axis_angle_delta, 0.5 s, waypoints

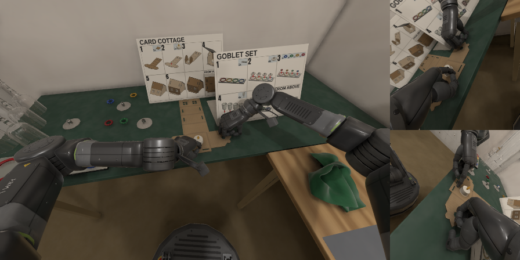R 527 -114 -2, 0 0 -100, -22 98 0, 6, tips 16 17 106, 20 33 78, 6 44 75, -10 40 66, -21 39 59. L 409 42 10, 1 -1 -100, -92 38 -1, 0, tips 33 -78 94, 29 -110 121, 5 -40 64, -9 -37 59, -22 -38 55. Base. Head 3 40. Camera 163 4 474, 64 4 -77, 5 -100 -1

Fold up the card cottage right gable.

right position: -0.2 0.8 -0.4; gripper: 0.6; thumb: 0.0 0.0 0.0; index: 0.0 0.1 0.1; middle: 0.0 0.0 0.0; ring: 0.0 0.0 -0.1; little: 0.0 -0.1 0.1
left position: 0.0 0.0 -0.3; rotation: 0.61 0.79 0.03 0.7; thumb: 0.0 -0.1 -0.1; index: -0.1 0.1 0.0; middle: 0.0 0.0 0.0; ring: 0.0 0.0 0.0; little: 0.0 0.0 0.0
base: 0.0 0.0 0.0
